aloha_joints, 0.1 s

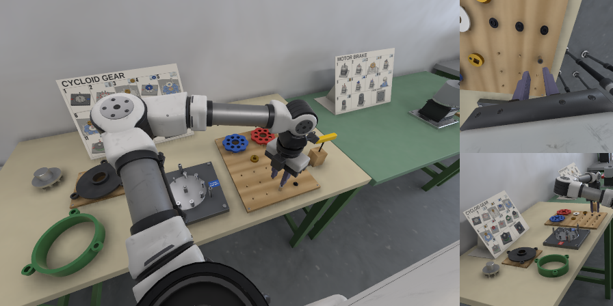R joints -16 106 88 121 75 84 -35, 522 -292 67, 0 1 -100, -94 -34 0, 26. Torso joints 606. Base. Camera 246 -28 536, 66 -24 -72, -34 -94 0
[-0.279, 1.848, 1.535, 2.120, 1.310, 1.467, -0.610, 0.24, 0.606, 0.000, 0.000, 0.000]

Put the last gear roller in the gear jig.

[-0.237, 1.828, 1.581, 2.110, 1.351, 1.437, -0.635, 0.24, 0.606, 0.000, 0.000, 0.000]
